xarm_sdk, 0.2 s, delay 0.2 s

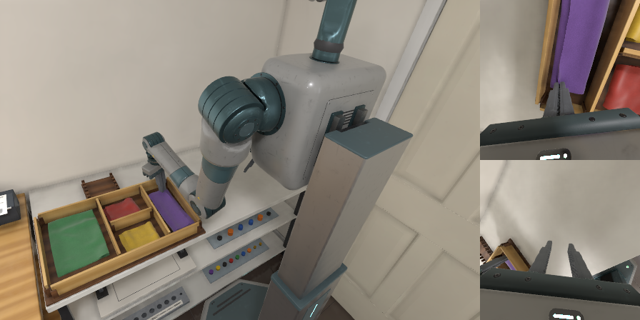R 435 -145 128, 29 24 -93, -71 -59 -38, 40. L 565 198 37, 4 -11 -99, -34 93 -12, 3. Base. Camera -319 550 855, 62 -56 -56, -60 -79 12
right.set_servo_cartesian([435.0, -144.9, 128.1, -157.8, 0.2, -50.5])
right.set_gripper_position(267)
left.set_servo_cartesian([565.5, 198.0, 37.3, -173.3, 0.2, -160.2])
left.set_gripper_position(17)
base.move(0.0, 0.0, 0.0)

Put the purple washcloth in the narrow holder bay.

right.set_servo_cartesian([435.1, -144.9, 128.1, -157.9, 0.2, -50.5])
left.set_servo_cartesian([566.3, 193.8, 37.3, -174.1, 0.4, -160.4])
left.set_gripper_position(0)
